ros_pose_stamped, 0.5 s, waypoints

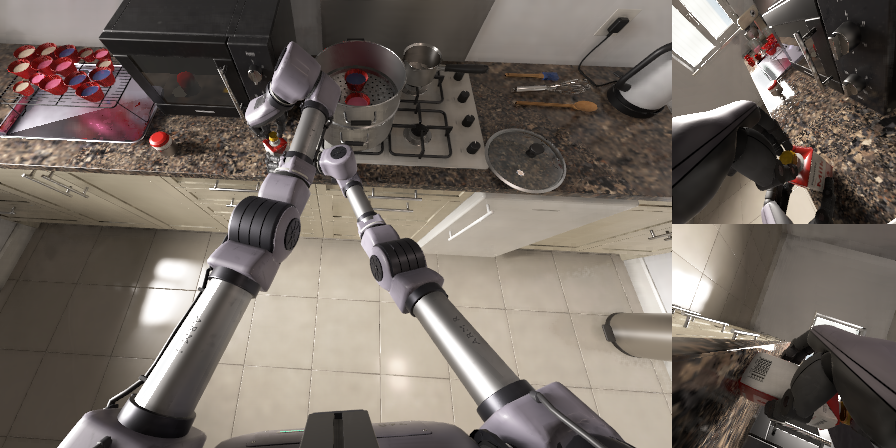R 678 145 43, 75 53 -39, -58 82 0, 50, tips 15 10 124, 23 75 126, 5 76 125, -13 76 121, -34 75 109. L 693 148 150, 0 0 -100, -21 -98 0, 19, tips 15 -27 124, 22 -60 125, 5 -62 125, -12 -43 56, -28 -40 51. Base. Camera 216 -3 653, 36 -2 -93, -6 -100 0
right_pose: {position: {x: 0.6780, y: 0.1452, z: 0.0434}, orientation: {x: -0.252, y: 0.795, z: 0.167, w: 0.525}}
right_gripper: {position: 0.0501}
right_thumb: {thumb_x: 0.0150, thumb_y: 0.0105, thumb_z: 0.1244}
right_index: {index_x: 0.0230, index_y: 0.0752, index_z: 0.1256}
right_middle: {middle_x: 0.0050, middle_y: 0.0759, middle_z: 0.1254}
right_ring: {ring_x: -0.0134, ring_y: 0.0763, ring_z: 0.1214}
right_little: {little_x: -0.0340, little_y: 0.0754, little_z: 0.1091}
left_pose: {position: {x: 0.6930, y: 0.1484, z: 0.1502}, orientation: {x: 0.995, y: -0.104, z: 0.001, w: 0.002}}
left_gripper: {position: 0.0190}
left_thumb: {thumb_x: 0.0148, thumb_y: -0.0272, thumb_z: 0.1244}
left_index: {index_x: 0.0216, index_y: -0.0604, index_z: 0.1251}
left_middle: {middle_x: 0.0050, middle_y: -0.0619, middle_z: 0.1246}
left_ring: {ring_x: -0.0118, ring_y: -0.0427, ring_z: 0.0555}
left_little: {little_x: -0.0277, little_y: -0.0401, little_z: 0.0506}
base: {forward: 0.0000, left: 0.0000, turn_left: 0.000}

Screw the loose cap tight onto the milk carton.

right_pose: {position: {x: 0.6778, y: 0.1453, z: 0.0437}, orientation: {x: -0.252, y: 0.795, z: 0.168, w: 0.525}}
right_gripper: {position: 0.0359}
right_thumb: {thumb_x: 0.0169, thumb_y: 0.0356, thumb_z: 0.1204}
right_index: {index_x: 0.0221, index_y: 0.0626, index_z: 0.1233}
right_middle: {middle_x: 0.0050, middle_y: 0.0696, middle_z: 0.1241}
right_ring: {ring_x: -0.0135, ring_y: 0.0732, ring_z: 0.1208}
right_little: {little_x: -0.0342, little_y: 0.0740, little_z: 0.1091}
left_pose: {position: {x: 0.6932, y: 0.1490, z: 0.1377}, orientation: {x: 0.995, y: -0.104, z: 0.001, w: 0.001}}
left_gripper: {position: 0.0042}
left_thumb: {thumb_x: 0.0169, thumb_y: -0.0500, thumb_z: 0.1173}
left_index: {index_x: 0.0207, index_y: -0.0522, index_z: 0.1225}
left_middle: {middle_x: 0.0050, middle_y: -0.0506, middle_z: 0.1196}
left_ring: {ring_x: -0.0116, ring_y: -0.0423, ring_z: 0.0557}
left_little: {little_x: -0.0274, little_y: -0.0398, little_z: 0.0512}
base: {forward: 0.0002, left: 0.0000, turn_left: 0.000}
